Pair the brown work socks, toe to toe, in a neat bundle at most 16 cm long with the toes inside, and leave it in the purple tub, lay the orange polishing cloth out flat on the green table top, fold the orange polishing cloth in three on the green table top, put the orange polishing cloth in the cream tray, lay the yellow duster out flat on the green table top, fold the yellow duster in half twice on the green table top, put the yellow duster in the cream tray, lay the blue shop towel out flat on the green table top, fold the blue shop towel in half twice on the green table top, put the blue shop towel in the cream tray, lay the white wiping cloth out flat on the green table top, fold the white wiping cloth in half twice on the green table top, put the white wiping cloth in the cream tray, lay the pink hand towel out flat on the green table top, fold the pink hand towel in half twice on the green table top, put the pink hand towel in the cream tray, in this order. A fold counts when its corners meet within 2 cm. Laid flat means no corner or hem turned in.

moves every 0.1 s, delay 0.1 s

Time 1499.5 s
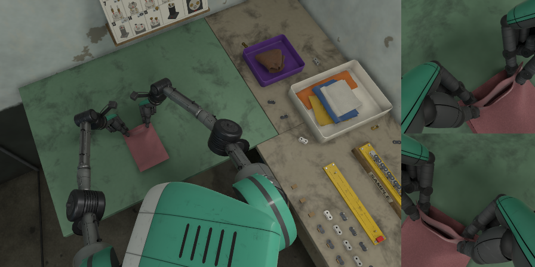C567 R446796386494577437443549566000t515538625i517552626m506545563r490543556l478542551e523730343 L425796375554577466519449416000t516461626i521448626m506455563r490457556l478458551e418733289

R501498498t501515495i501487495r500500501l501499501 L500499498t500485495i499514494m500501500r500500501l501501500
R502497497t500510497i500493497m500499504r500498503 L501498496t499490497i498509497m500501504r500501502l501502502
R503497497t500499498i499504499m500500506r500499505l501497505 L501497496t499501498i497498499m500500507r500502505l501502506
R502498498t500501499i500501499m500498508r500499505l501498508 L500497497t500499498m500501509r500502508l501502507
R502498499t501494499i500505499m500500506r500499504 L499498498t500504498i497492499m500501507
Rt500491500i499509500m500500505r500500502 L499499499t501507498i496483499r500501505
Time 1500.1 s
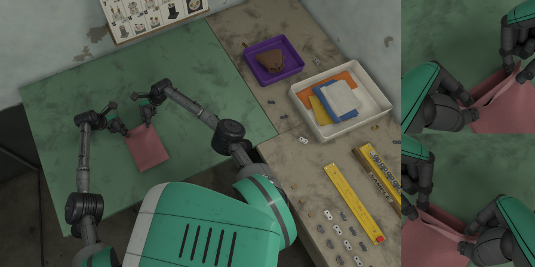C567 R446795385494577437443549566000t515538624i516556625m507543571r490541562l479539557e526730344 L426795374554577466519450416000t514463625i517448626m506456572r490459563l479461558e416735287

R501499500i499508500m500500502r500500502l500500501 Lt501508499i497486497r500500502l500500501
Rt500497500i499503500m500500501r500500502 Lt500504500i499495499r500500501l500500501
Rr500500502 Lt500500501i500502501
Rr500500502
Rr500499501
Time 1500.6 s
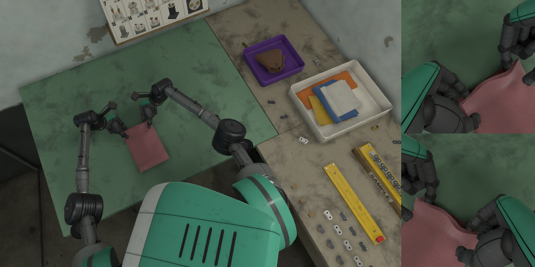C567 R447795385494577437443549566007t515531624i515563625m507544574r490541565l479539559e526730344 L425795374554577466519449416008t515469624i515436625m506457574r490460566l479461559e416735287

hold
R499500501501500501500 L499499501502500501500i500501500
R498500503502500502500 L498499502504500501500
R497500506503500502500 L497500505505500501500
R496500509504500503500 L496500508504500501500
